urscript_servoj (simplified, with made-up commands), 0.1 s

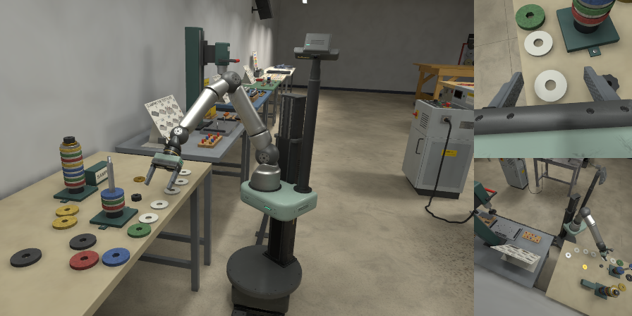R joints 62 26 57 117 37 14 103, 602 -43 85, 66 33 -68, 45 -89 1, 88. Torso joints 351. Base. Camera 1170 996 601, -65 -69 -33, -74 67 3
servoj([1.0907, 0.4578, 0.9933, 2.0371, 0.6502, 0.2373, 1.8004])
rq_move(52)
set_torso([0.351])
set_base([0.000, 0.000, 0.0000])

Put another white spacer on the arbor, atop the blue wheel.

servoj([1.1413, 0.5020, 1.0460, 2.0986, 0.6662, 0.1788, 1.7410])
